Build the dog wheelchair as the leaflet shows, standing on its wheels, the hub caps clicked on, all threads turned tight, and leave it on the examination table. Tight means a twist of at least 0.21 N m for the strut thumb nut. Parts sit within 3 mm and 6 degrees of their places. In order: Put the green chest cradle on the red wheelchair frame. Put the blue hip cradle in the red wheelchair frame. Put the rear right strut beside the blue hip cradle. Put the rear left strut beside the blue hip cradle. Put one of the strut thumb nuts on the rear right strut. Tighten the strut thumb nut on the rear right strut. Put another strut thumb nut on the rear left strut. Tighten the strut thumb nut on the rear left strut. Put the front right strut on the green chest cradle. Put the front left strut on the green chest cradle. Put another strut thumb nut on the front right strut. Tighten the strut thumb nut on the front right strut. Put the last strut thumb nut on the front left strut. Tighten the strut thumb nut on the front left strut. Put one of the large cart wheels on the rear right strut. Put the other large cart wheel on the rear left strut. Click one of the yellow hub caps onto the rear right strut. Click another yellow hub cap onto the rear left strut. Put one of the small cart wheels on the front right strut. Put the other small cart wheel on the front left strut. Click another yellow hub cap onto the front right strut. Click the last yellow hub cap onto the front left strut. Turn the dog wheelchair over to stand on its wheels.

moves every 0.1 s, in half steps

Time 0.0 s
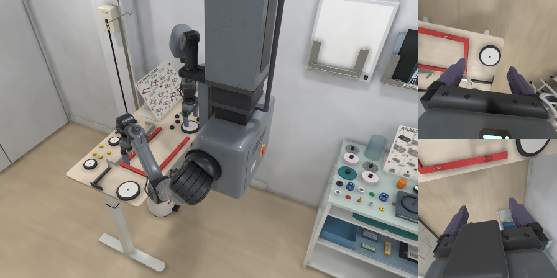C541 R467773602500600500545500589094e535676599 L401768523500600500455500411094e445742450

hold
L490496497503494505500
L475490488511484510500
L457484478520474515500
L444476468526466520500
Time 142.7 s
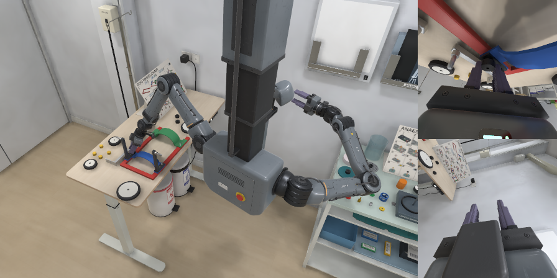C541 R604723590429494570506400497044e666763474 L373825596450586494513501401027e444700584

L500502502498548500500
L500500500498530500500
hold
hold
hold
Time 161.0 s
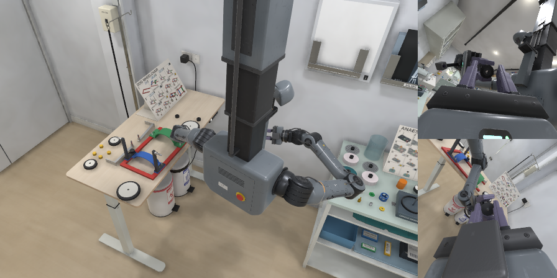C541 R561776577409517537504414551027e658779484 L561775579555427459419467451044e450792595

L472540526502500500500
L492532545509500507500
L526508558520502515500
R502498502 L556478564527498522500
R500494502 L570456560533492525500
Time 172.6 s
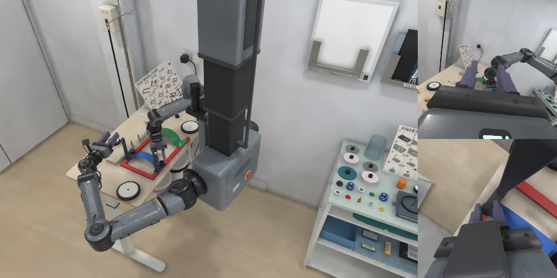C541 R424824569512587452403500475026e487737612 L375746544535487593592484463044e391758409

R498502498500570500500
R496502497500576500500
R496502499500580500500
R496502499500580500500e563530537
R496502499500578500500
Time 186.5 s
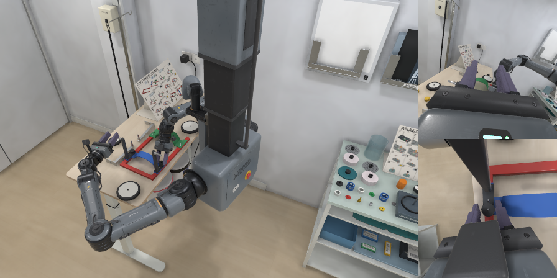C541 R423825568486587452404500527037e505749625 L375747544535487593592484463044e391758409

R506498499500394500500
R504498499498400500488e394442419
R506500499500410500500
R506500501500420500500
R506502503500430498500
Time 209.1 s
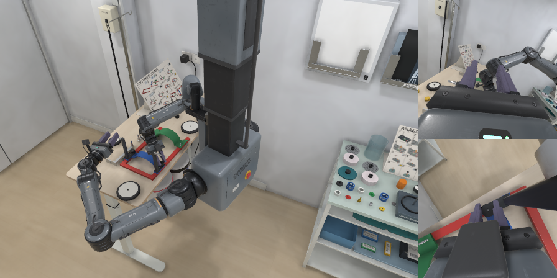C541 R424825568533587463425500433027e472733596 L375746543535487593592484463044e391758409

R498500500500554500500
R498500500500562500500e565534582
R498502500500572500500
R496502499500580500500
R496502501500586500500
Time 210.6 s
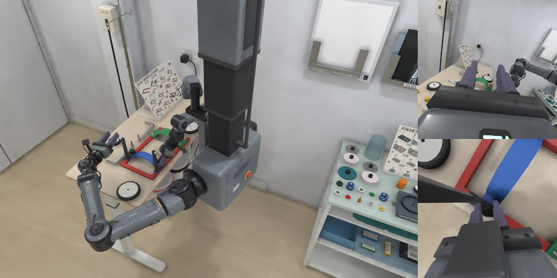C541 R421825569451587491481499598027e509758626 L375746544535487593592484463044e391758409

hold
R502500502500502500500
hold
hold
hold
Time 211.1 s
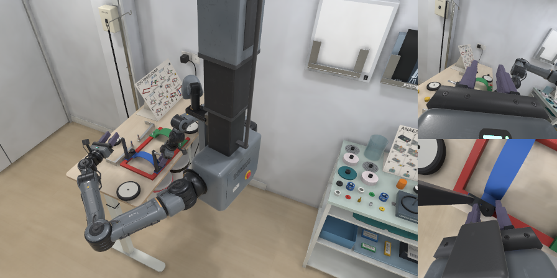C541 R422825569450586493485500599037e508758626 L375746544535487593592484463044e391758409

hold
R500500498500474500500e515496506
R501500496500448500500
R500500498500434500500
R503500496500424500500
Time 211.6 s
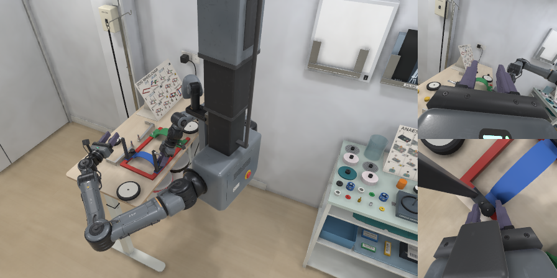C541 R422826569457587474448500585037e512757628 L375746544535487593592484463044e391758409

R503500494500414500500e486484496
R503500496500406500500
R505498497500398500500
R506500497500392500500e415452458
R506500497500394500500
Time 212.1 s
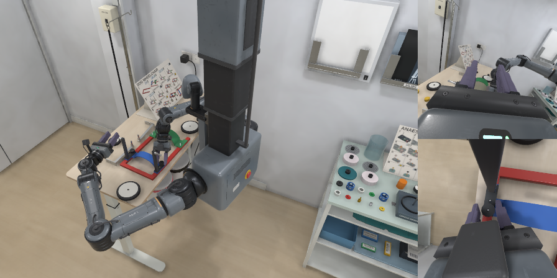C541 R423826568496587450400499507037e500750622 L375747544535487593592484463044e391757409

R506498501500400500487
R506498501500410498500
R506500499500420498500e411440403
R504500501500430500500
R504500501500444500500e449460420
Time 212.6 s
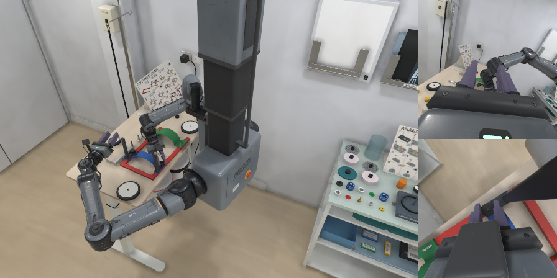C541 R424825568532586461423500436028e474735599 L375746544535487593592484463044e391758409

R502502498500488500500
R498502498502530500494
R500502500502554500500
R498502500500562500500
R498502500498570500500
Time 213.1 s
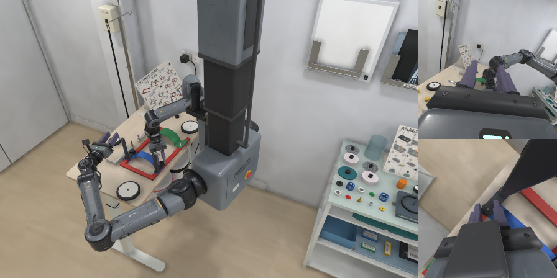C541 R424825568517587453406500467028e481738608 L375746544535487593592484463044e391758409

R496502499500580500500
R496502499500588500500
R496502501500592502500
R496502501500594502500
R495500503498594500500
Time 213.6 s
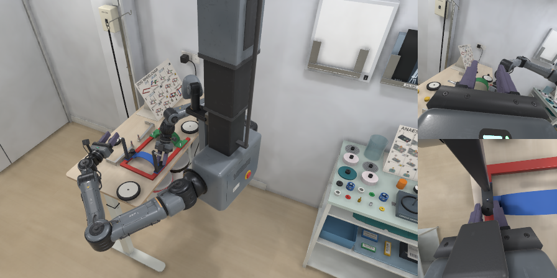C541 R423826568475587457413499549027e506753625 L375746544535487593592484463044e391758409

R494500503498588500500
R495500503498584500500e527514510
R495500503498576500500
R495500503498566500510
R495500503500558500500
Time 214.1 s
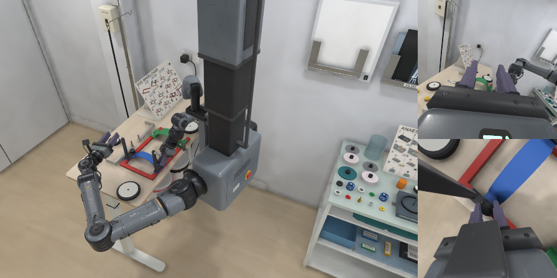C541 R422826569453587484468500595027e511757627 L375746544535487593592484463044e391758409

R497500504500548500500
R498500502498528502500
hold
hold
R500500500500500500500
hold
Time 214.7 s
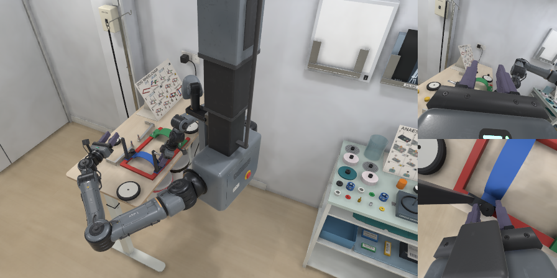C541 R422826569450586492485500599037e508758626 L375746544535487593592484463044e391758409

hold
R500500498500474498500
R503500496500448498500e523496509
R502500498500434500500
R502500498500424500500
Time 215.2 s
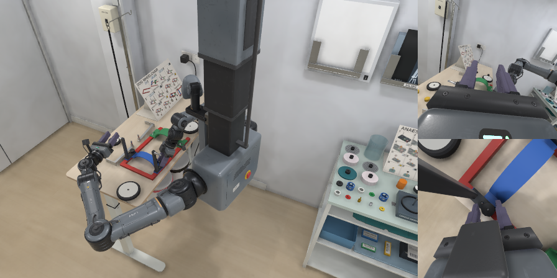C541 R422826569456587477454500589037e512757628 L375746544535487593592484463044e391758409

R503500494500414500500e488486496
R503498494500404502500
R505500497500398500500e437464477
R506500497500394500500
R506498499498396500500
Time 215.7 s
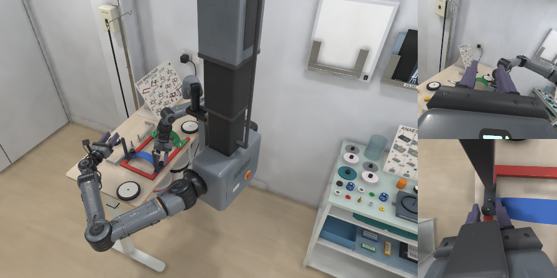C541 R423826568491587451401500517037e500750622 L375746544535487593592484463044e391758409

R506500499500400500487
R506500499500410500500e401438411
R506500501500420500500
R504500503502430500500
R504500503502444500500
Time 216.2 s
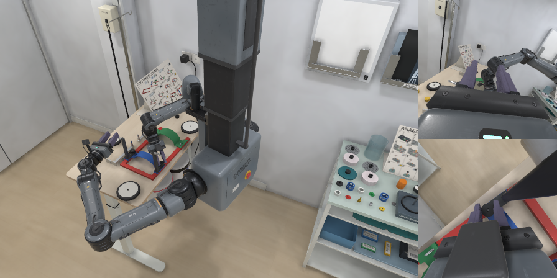C541 R424825568530586460420500440029e474736600 L375746544535487593592484463044e391758409

R500500500500486500500
R498502500500530500493
R498502500500554500504
R498502500500564500500
R498502500500572500500
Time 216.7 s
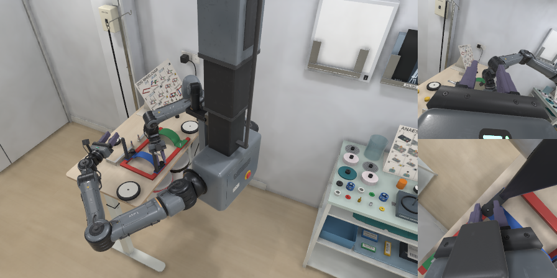C541 R424826568520587454408500461028e482740608 L375746544535487593592484463044e391758409

R496502499500580500500
R496502501500586500500
R496502501500592500500e591544557
R495502503498596500500
R495500503498594502500
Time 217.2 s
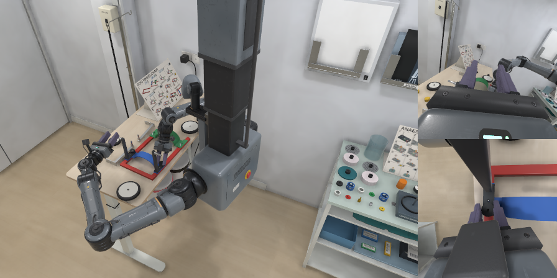C541 R422826568480587455409500541028e505753625 L375746544535487593592484463044e391758409

R495500505500590500500
R497500506500584500500
R497500506500574500500e510510503
R499500506500566500510
R499500504500558500509
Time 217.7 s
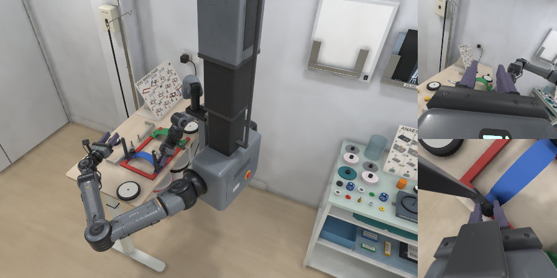C541 R422826569454587482462500593028e511758627 L375746544535487593592484463044e391758409

R499500504500550500500
R500500502500528500500
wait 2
R500500500500500500500
R500500500
hold
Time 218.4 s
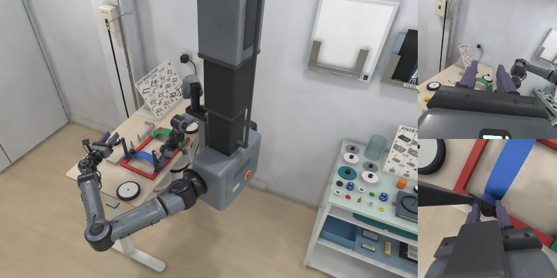C541 R421826569450587493485499599037e508759626 L375746544535487593592484463044e391758409

hold
R500500498498476500500e517496508
R501500496498448500500
R502500498500434500500
R502500498500426500500
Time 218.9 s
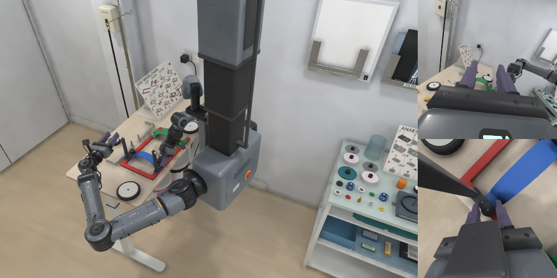C541 R422826569458587474448500585037e512758628 L375746544535487593592484463044e391758409

R503500496500414500500e486484496
R503500494500404500500
R505500497500396500500
R506500497500394500500e414452462
R506498497498396502500
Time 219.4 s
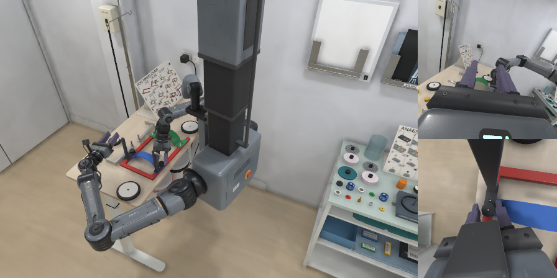C541 R423826568496587450400500508037e499750622 L375746544535487593592484463044e391758409

R506498501500400500487
R506498499500410500500e400434407
R504500499500420500500e414432405
R504500503500430500500
R503500505500444500500
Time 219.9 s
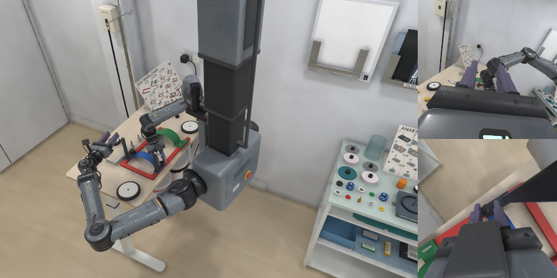C541 R424826568532586461424500436029e474735599 L375746544535487593592484463044e391758409

R500500502502486500500
R498502500502530500493
R498500500500554500504
R498500500500564500500
R498500500500572500500
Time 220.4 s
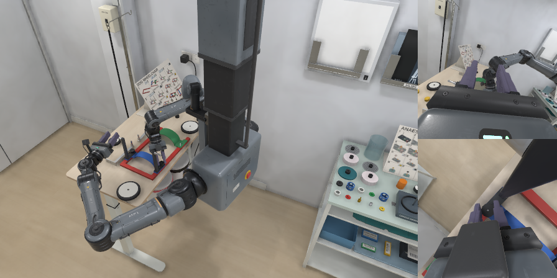C541 R424826568516587453406500467029e481739608 L375746544535487593592484463044e391758409

R498502500500580500500
R496502501500586500500
R496502501498592500500
R495502503498594500500
R497500504500594500500
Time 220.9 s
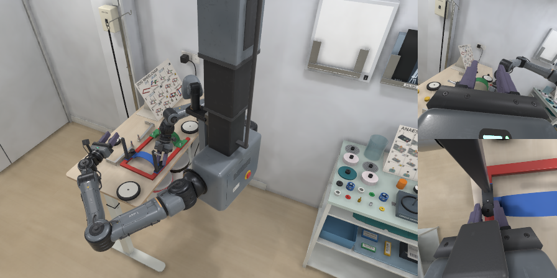C541 R422826568476587457413500549029e505753625 L375746544535487593592484463044e391758409

R497500506500590500500e548526519
R499500506500584500500
R499500506500576500500
R499500504498568500510e494504497
R499500504500560500508
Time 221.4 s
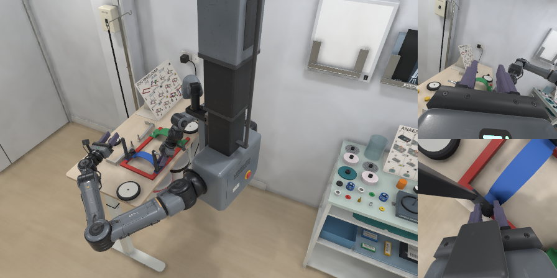C541 R421826569453587484467500594029e511758627 L375746544535487593592484463044e391758409

R501500504500550500500
R502500502500530500500
hold
hold
hold
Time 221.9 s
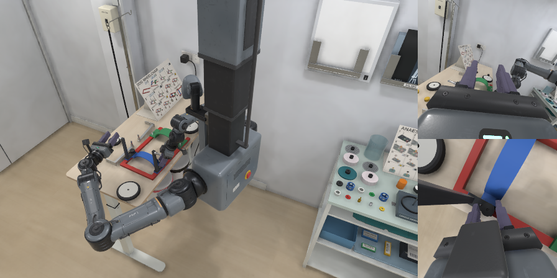C541 R422826569451587493485499599037e508758626 L375746544535487593592484463044e391758409

hold
hold
hold
R500500498498476500500
R501500496498450500500
R502500498500434500500
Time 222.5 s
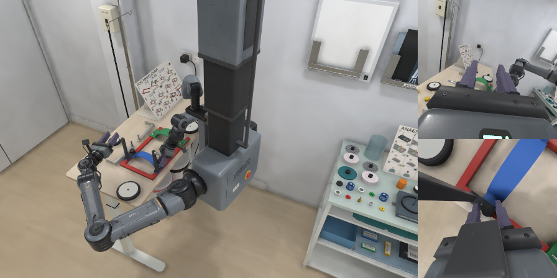C541 R422826569453587483467500594037e511758627 L375746544535487593592484463044e391758409

R502500498500424500500e511490506
R503500496500414500500
R503500494500404500500
R505500495500396500500e437464473
R506500497500394500500
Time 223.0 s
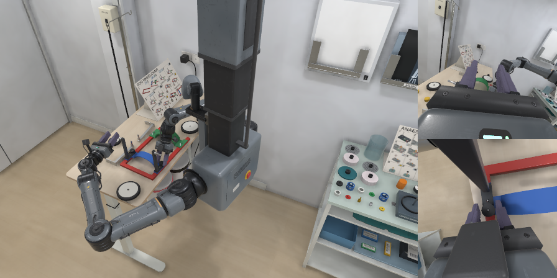C541 R423826568482587454407500537037e504753625 L375746544535487593592484463044e391758409

R506498499500396500500
R506500499498400500500e396440423
R506500501498410500500
R504498501500420500463e413438403
R504500501502430500500
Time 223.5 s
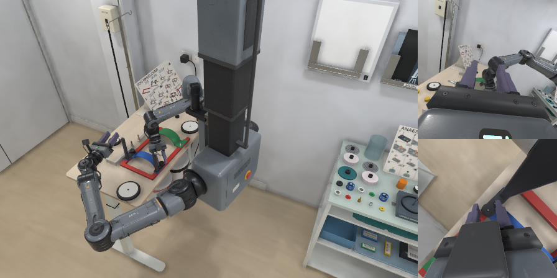C541 R424826568525586456413500450037e478737604 L375746544535487593592484463044e391758409

R504500503502442500500
R504502503500466500500
hold
R502500502500498500500
R500500500
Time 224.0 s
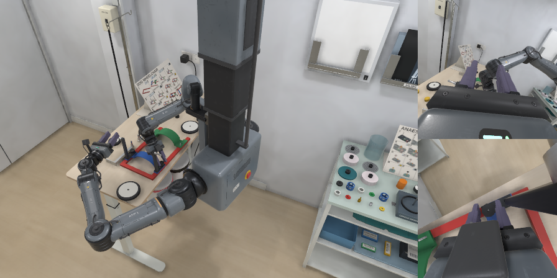C541 R425826569536587465431500428029e470733593 L375746544535487593592484463044e391758409

hold
hold
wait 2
R498500498500522500500
R499502496500544500500
R498500498500550500500
